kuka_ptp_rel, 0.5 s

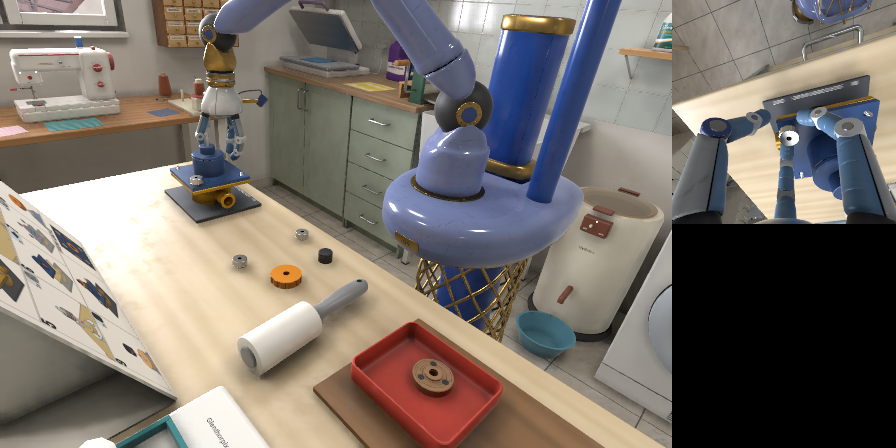R joints 44 36 -10 89 7 55 -100, 383 -399 88, 1 0 -100, 72 69 0, 39, tips 0 -26 147, 23 12 146, -25 19 148. Torso joints 559. Base. Camera 801 447 410, -60 -64 -48, -75 65 6

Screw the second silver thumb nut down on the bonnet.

PTP_REL {A1 0.51, A2 3.05, A3 0.20, A4 -5.44, A5 0.13, A6 2.39, A7 0.14}
GRIP(31.4)
SET_middle({middle_x -2.8, middle_y -0.6, middle_z 0.1})
